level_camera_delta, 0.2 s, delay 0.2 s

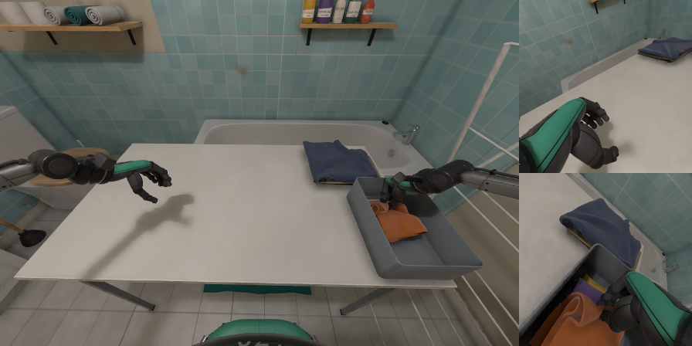R 433 507 365, 0 98 -18, 0 18 98, 2, tips 8 33 124, 21 48 125, 3 52 127, -13 50 122, -28 49 109. L -290 405 337, 33 94 -8, -21 -1 -98, 47, tips 15 -15 124, 21 -78 125, 4 -78 126, -12 -78 122, -27 -80 109. Base. Head 0 41. Camera 574, 0 70 71, 100 0 0

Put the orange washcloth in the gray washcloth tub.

R500500509510500500539t508483500i499528500m501522498r501525499l499525500 L500500500500500500499i500500500r500500500l500500500 B500500500
